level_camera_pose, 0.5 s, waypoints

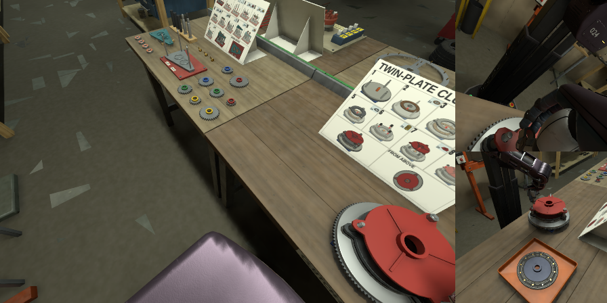R 426 420 -31, -1 100 0, -99 -1 -14, 10, tips 12 27 104, 20 48 105, 5 52 105, -9 36 47, -18 35 43. Base. Head 50 55. Camera 1430, 0 82 58, 100 0 0
R607605242499600500401499486010t500500500i500500500m500500500r500500500l500500500 B500500500 E500500

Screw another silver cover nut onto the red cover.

R607609239499600499401499486000t499507498i499498500m500494498l501499500 E498500
